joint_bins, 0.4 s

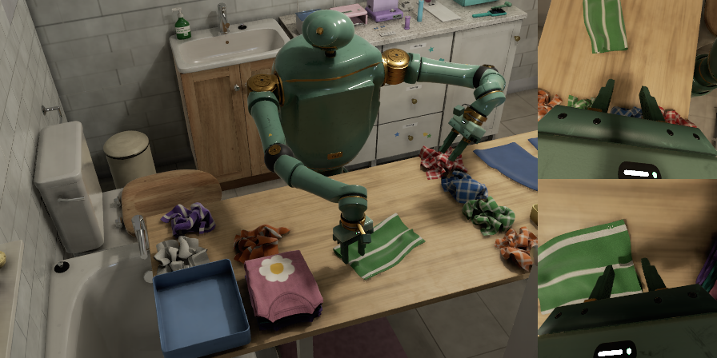R joints 89 11 -71 47 103 -109 53, 669 -132 42, 5 1 -100, 27 -96 0, 48. L joints 86 66 -58 106 142 -98 -21, 496 249 200, 7 -57 -82, -100 0 -8, 45. Torso joints 236. Base. Camera 1736 -585 1243, -77 16 -62, 26 96 -7

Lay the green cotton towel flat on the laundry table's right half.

127 126 127 130 128 127 132 111 128 128 128 128 128 128 128 104 128 128 128 128
